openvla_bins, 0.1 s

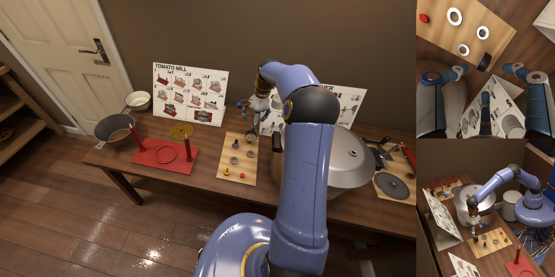R 212 -81 800, 0 63 77, 22 -75 62, 70, tips 0 -43 146, 37 21 146, -37 21 146. Base. Camera 735, 0 -63 -78

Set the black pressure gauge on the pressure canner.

129 132 134 128 128 128 111 128 130 128 127 127 128 129 127 128 128 128 128
